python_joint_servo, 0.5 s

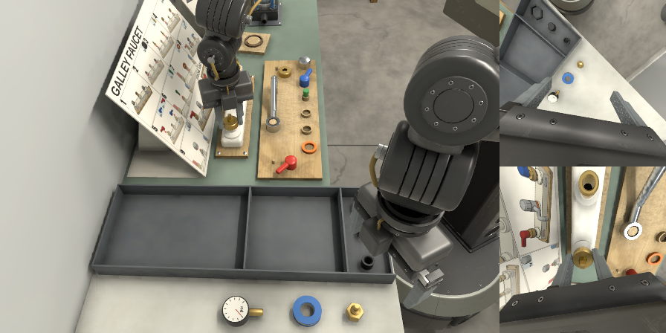R joints 94 19 -114 65 -71 12 59, 634 -245 82, 1 -1 -100, -98 21 -1, 35. L joints 111 24 -110 78 -84 21 141, 602 250 239, 0 0 -100, 0 100 0, 110. Torso joints 782. Camera 838 406 761, -22 -58 -78, -90 42 -7
right.servo_j([1.645, 0.340, -1.986, 1.137, -1.247, 0.213, 1.028])
right.gripper.move(0.035)
left.servo_j([1.931, 0.426, -1.912, 1.361, -1.458, 0.358, 2.469])
left.gripper.move(0.110)
torso.move(0.782)

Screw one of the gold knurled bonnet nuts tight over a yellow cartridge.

right.servo_j([1.580, 0.347, -1.823, 1.080, -1.367, 0.118, 1.694])
right.gripper.move(0.031)
left.servo_j([1.931, 0.428, -1.912, 1.363, -1.458, 0.358, 2.470])
